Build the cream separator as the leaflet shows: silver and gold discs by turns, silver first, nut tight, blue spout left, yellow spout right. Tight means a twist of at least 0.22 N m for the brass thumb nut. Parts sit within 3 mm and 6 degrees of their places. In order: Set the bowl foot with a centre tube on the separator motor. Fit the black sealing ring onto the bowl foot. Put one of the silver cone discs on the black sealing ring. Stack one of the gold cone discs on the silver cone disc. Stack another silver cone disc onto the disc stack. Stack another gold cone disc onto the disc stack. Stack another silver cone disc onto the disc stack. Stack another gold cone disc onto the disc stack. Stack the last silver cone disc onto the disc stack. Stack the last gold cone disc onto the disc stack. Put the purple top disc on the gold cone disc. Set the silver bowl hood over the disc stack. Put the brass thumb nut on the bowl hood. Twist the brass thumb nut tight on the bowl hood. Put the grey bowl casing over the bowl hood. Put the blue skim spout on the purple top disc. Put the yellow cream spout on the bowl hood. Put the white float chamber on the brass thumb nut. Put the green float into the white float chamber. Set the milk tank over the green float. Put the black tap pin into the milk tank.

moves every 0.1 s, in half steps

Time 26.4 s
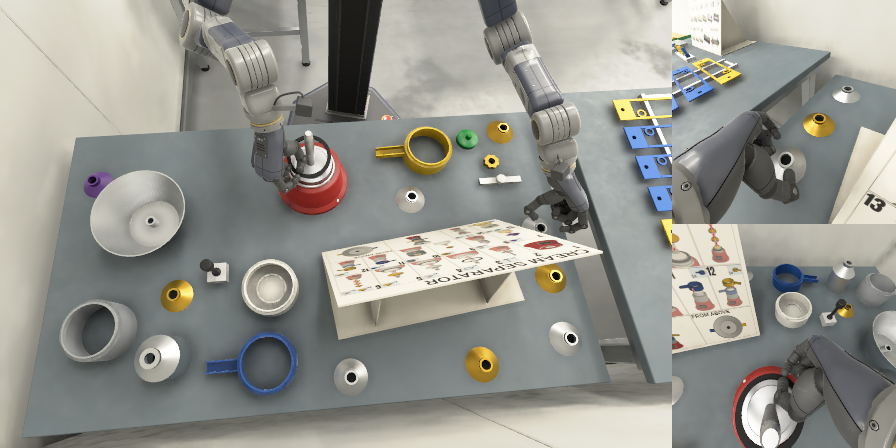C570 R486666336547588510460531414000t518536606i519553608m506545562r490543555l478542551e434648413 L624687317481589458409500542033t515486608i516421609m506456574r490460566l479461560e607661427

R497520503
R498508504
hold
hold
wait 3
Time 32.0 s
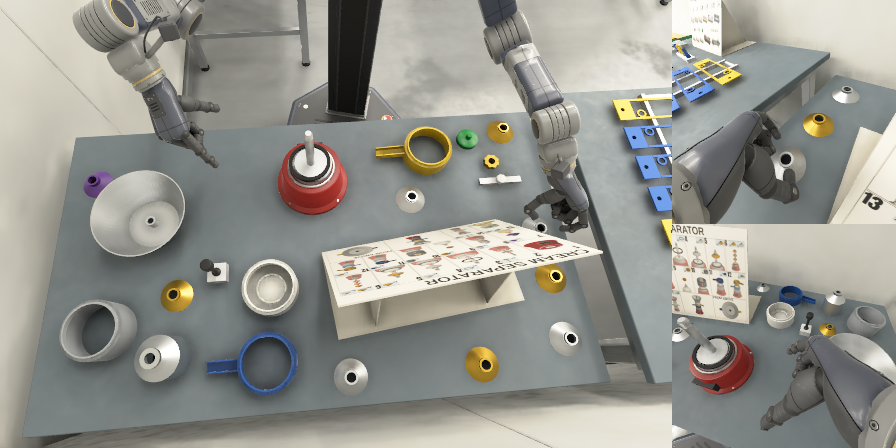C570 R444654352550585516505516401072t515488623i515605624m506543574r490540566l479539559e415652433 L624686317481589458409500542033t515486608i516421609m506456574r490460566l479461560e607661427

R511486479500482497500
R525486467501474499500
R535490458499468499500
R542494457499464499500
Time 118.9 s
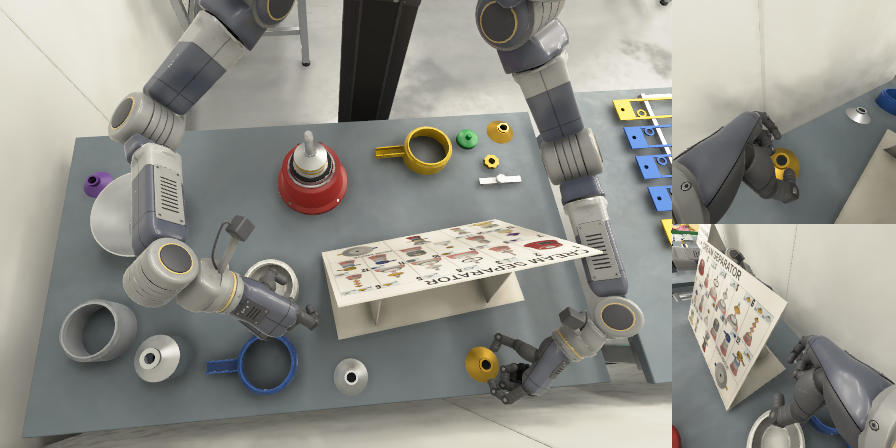C570 R488654274532588534571502429032t516514608i515579609m506544574r490540566l479539560e423631342 L581687244436575513521500598032t515485608i516421609m507456574r490460566l478461560e619649340

hold
hold
hold
hold
L497496503
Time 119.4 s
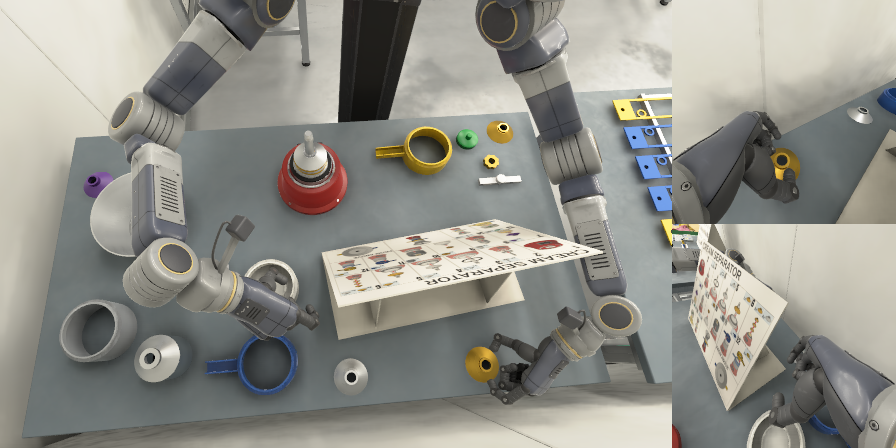C570 R489654274532588534571502429032t516514608i515579609m506544574r490540566l479539560e423631342 L580687244436576513520501598032t515485608i516421609m507456574r490460566l478461560e619650341

hold
hold
hold
L499512501501500501500t501495498i500504498e499496493
L497526500
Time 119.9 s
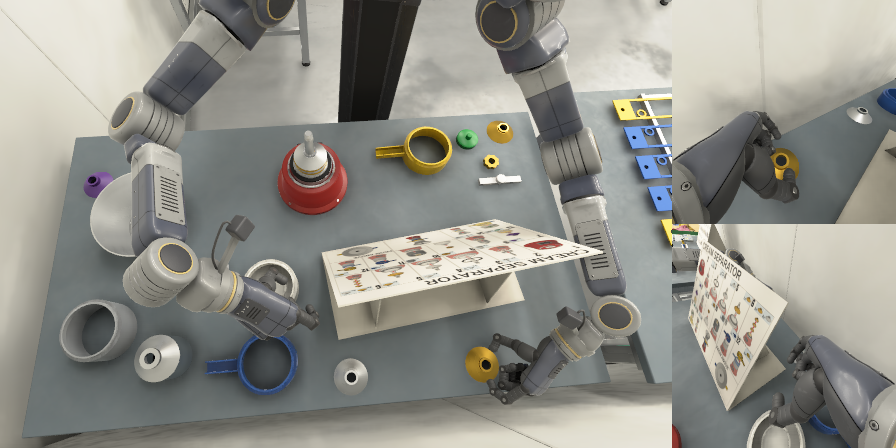C570 R488654274532588534571502429032t516514608i515579609m506544574r490540566l479539560e423631342 L580688244436575513520500598031t516484608i516422609m507456574r490460566l478461560e619650340

L497528500
L499522501t501496500i501505500
L501512501
Lt500497500i500505500
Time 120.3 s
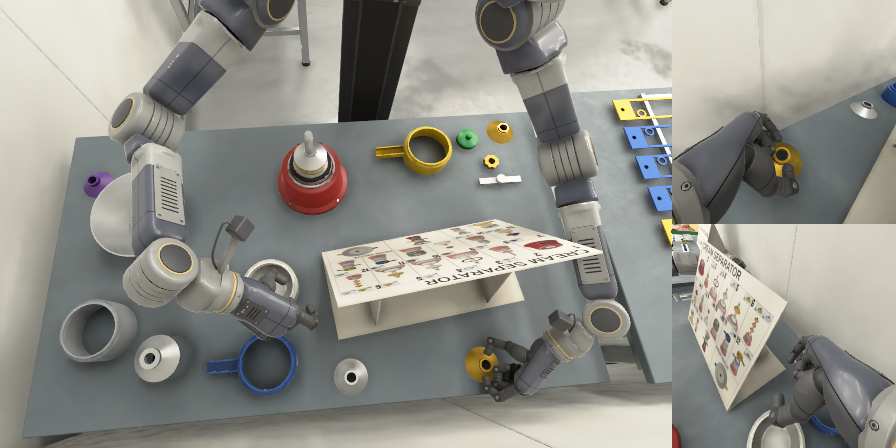C570 R488654274532588534571502429032t516514608i515579609m506544574r490540566l479539560e423631342 L580693244435575513520500598022t517479607i517428608m507456574r490460566l478461560e617650340

L500498503i500505500
Li501505500
Lt501497500i501505500
Lt501496500i501505500
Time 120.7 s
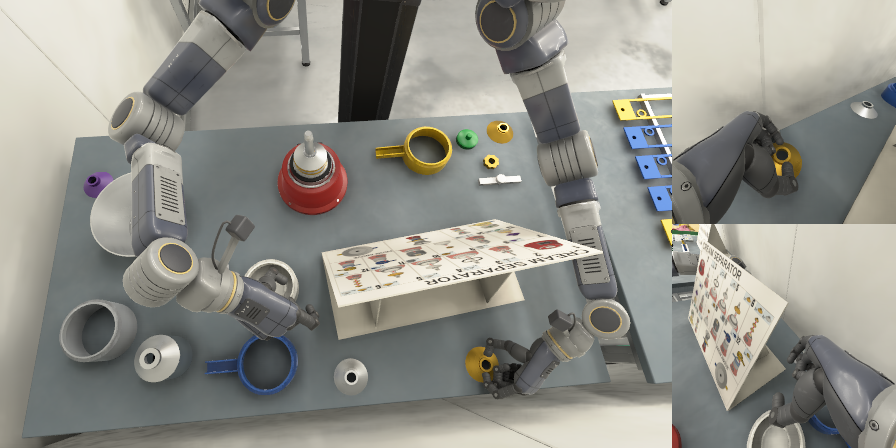C570 R489654274532588534571502429032t516514608i515579609m506544574r490540566l479539560e423631342 L580693244436575513520500598017t517476607i518434608m507456574r490460566l478461560e618651340

Li500505500
Lt500496500i500505500
Lt500499500i500501500
Lt500499499i501502499r500500499l500500499
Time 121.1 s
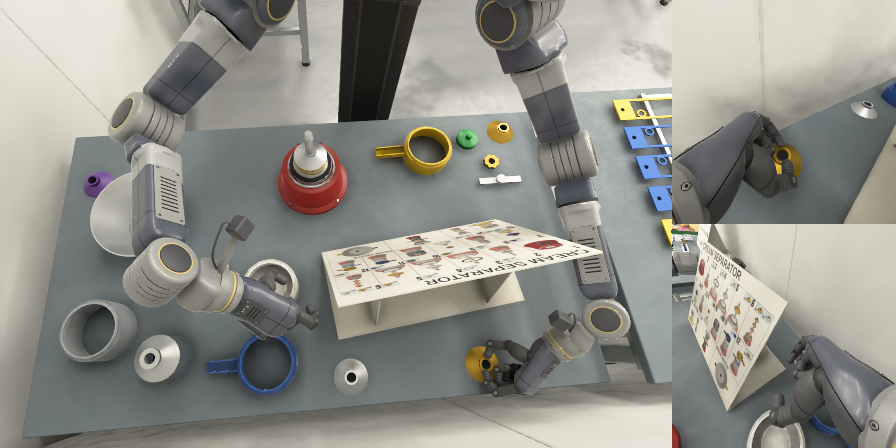C570 R488654274532588534571502429032t516514608i515579609m506544574r490540566l479539560e423631342 L580693244436575513520500598012t517474607i518437608m507456574r490460566l478461560e618650340

Lt500496498i501505497m500500497r500500497l501500497
hold
L500494503t500495498i501506497m500500497r500500497l501499497
L501468504500502500500t500496499i500504499m500500497r500500497l501499497
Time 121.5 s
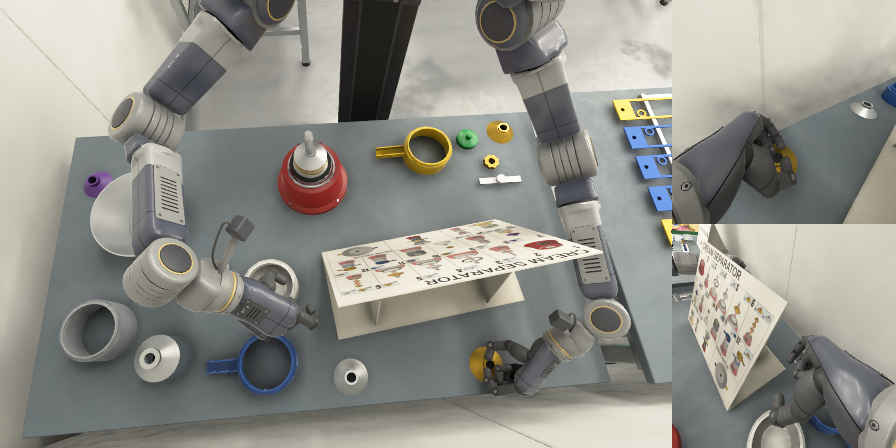C570 R488654274532588534571502429032t516514608i515579609m506544574r490540566l479539560e423631342 L580692244436575513520500598005t518469605i519442606m507456570r490460563l479461556e618650340

L502438509i500503500m500500497r500500497
L506418513501504501500t500499501i500500502m499500504r500500504l500500504
L505442512t500497501i500502502
Lt500496501i500503502
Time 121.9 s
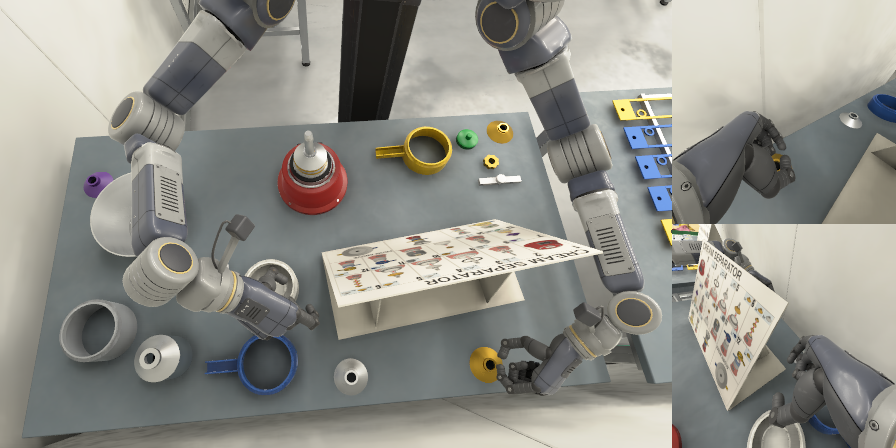C570 R489654274532588534571502429032t516514608i515579609m506544574r490540566l479539560e423631342 L581679246436575515522500597001t518466606i519444608m506457573r490460565l479461559e621647341

Lt500496500i500504500m500500502l500500501
L499498501500500500500t500496500i500504500
L500498503t500501500i500499500
L503502500499500499500t500509501i499487500
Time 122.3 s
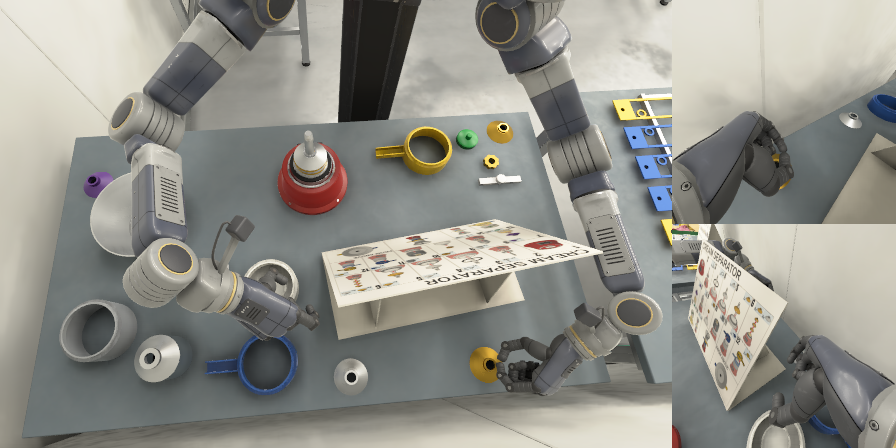C570 R489654274532588534571502429032t516514608i515579609m506544574r490540566l479539560e423631342 L581679246436575515522499597000t518464606i519446608m506457574r490460566l479461560e622647341

L503508497497500497500t499518500i498481499
L504510496499500496500t498516501i497480499
L504512496t498511501
L504512496497498497500t499505500i499494500
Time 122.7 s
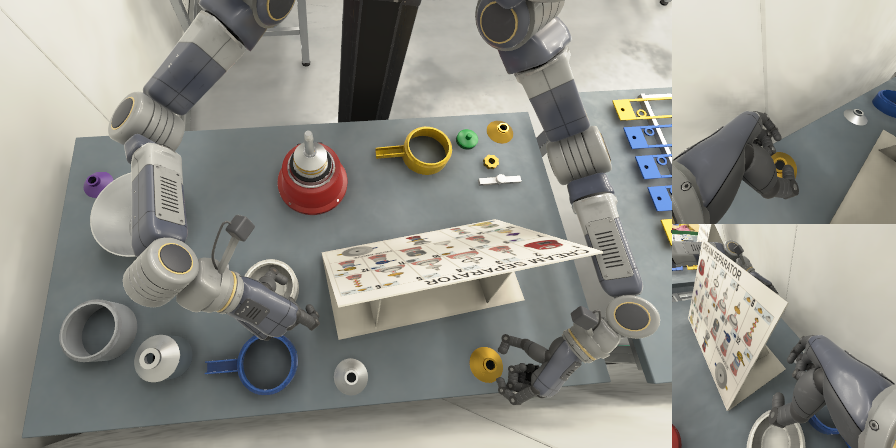C570 R489654274532588534571502429032t516514608i515579609m506544574r490540566l479539560e423631342 L582682244437577515522500598027t516482608i516424607m506457574r490460566l479461560e621647340

L503512497497498497500t499503499i500498500
L503514500t500501499i500499500
L501514501
L500514500
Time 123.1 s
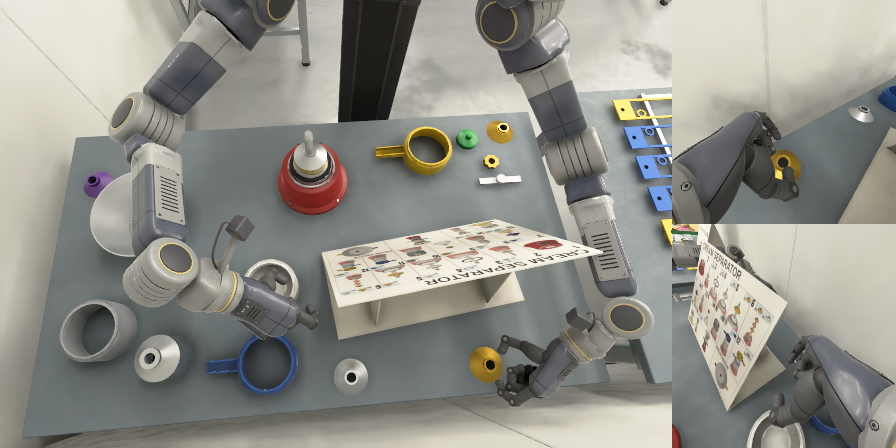C570 R489654274532588534571502429032t516514608i515579609m506544574r490540566l479539560e423631342 L583685244438577514522500598029t516483607i516423607m506457574r490460566l479461560e620648340

L499514501
L499510501
L500502503
hold
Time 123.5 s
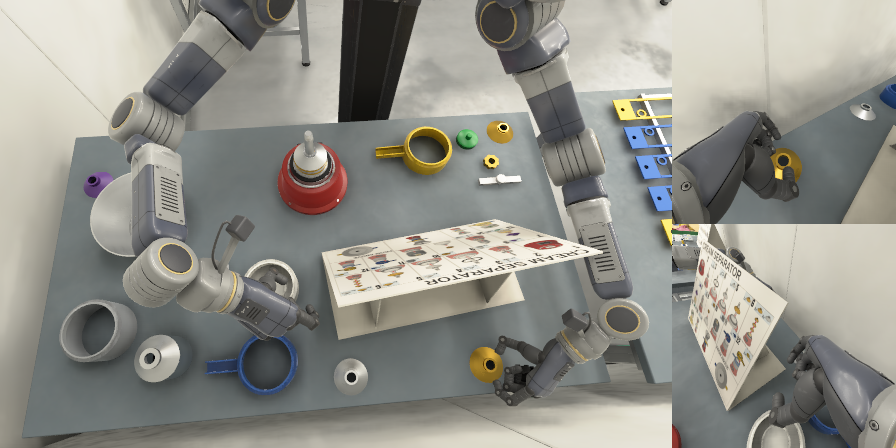C570 R488654274532588534571502429032t516514608i515579609m506544574r490540566l479539560e423631342 L583687243438577514522500598029t516483607i516423607m506457574r490460566l479461560e619649339

hold
L500512503500500497500t500499500i500502500
L500526503t501495500i501505500
L500528503
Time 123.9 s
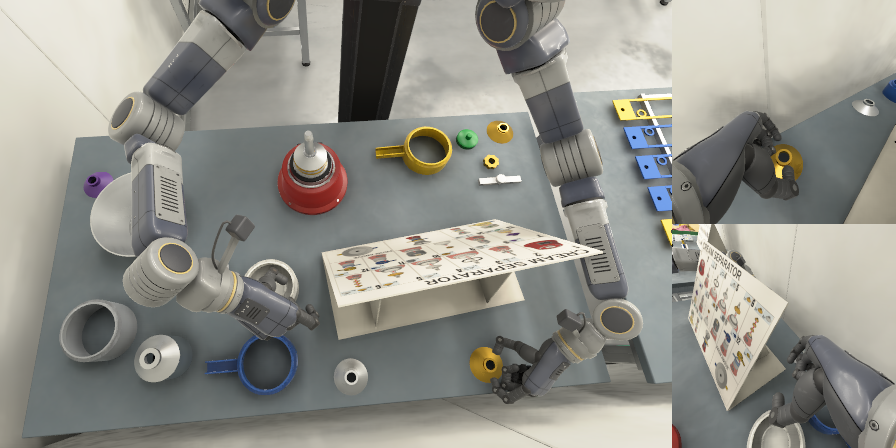C570 R488654274532588534571502429032t516514608i515579609m506544574r490540566l479539560e423631342 L583691244439578514522500598024t516480607i517426607m506457574r490460566l479461560e618649339

L501522501t501496500i501505500
L499512501t500498500i500505500
Lt500498500i500505500
Li500505500
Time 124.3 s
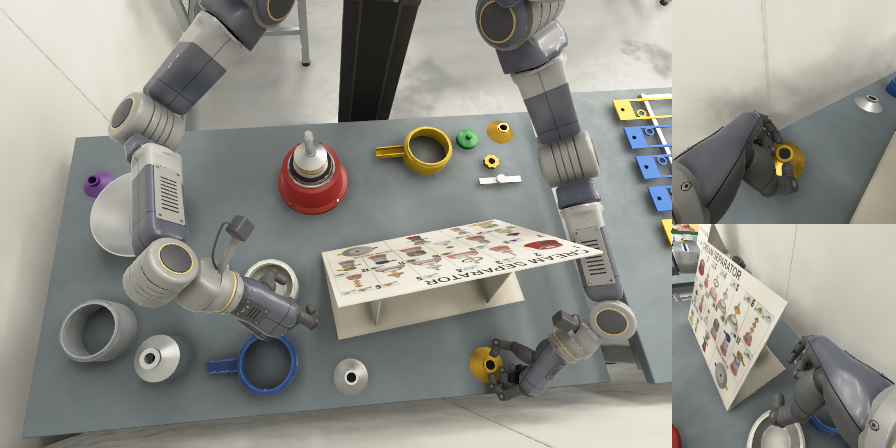C570 R489654274532588534571502429032t516514608i515579609m506544574r490540566l479539560e423631342 L583693243439578514522500598018t516477607i517432607m506457574r490460566l479461560e617650339

L500498503t501497500i501505500
Lt501497500i501505500
Lt501496500i501505500
Lt500496500i500505500
Lt500500499i500501499
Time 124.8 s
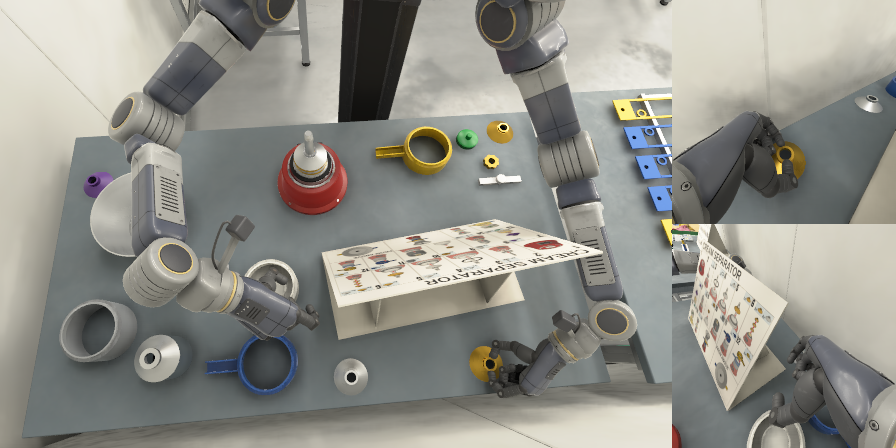C570 R489654274532588534571502429032t516514608i515579609m506544574r490540566l479539560e423631342 L583693244439578514522500598013t517474607i518437608m506457574r490460566l479461560e617650339

Lt500498498i500503498m500500498r500500499l500500499
Lt500496498i501504498m500500497r500500497l500500497
L500494503m500500497l501500497
L501472507500504500500t500495498i501505498m500500497r500500497
